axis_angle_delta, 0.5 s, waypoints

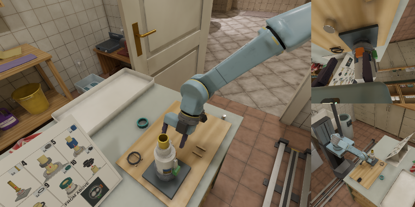R 569 31 117, 0 46 -89, -100 0 0, 67. Camera 411 306 603, 50 -54 -68, -79 -61 -9

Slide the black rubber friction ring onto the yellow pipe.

position: 7.1 -0.3 0.3
